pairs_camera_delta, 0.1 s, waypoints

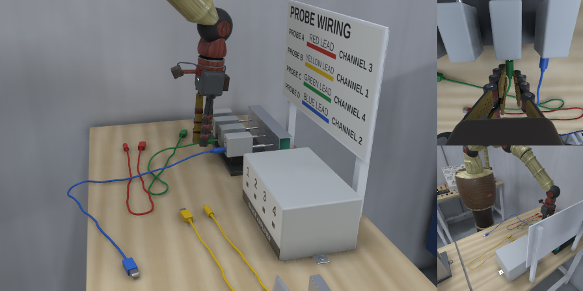R -40 -20 1159, -11 92 37, 24 39 -89, 12. Camera 515, 0 -92 -40

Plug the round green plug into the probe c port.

position x=+7 y=-2 z=+2 rotation rx=+0.2 ry=+0.1 rz=-0.2 grip=-12
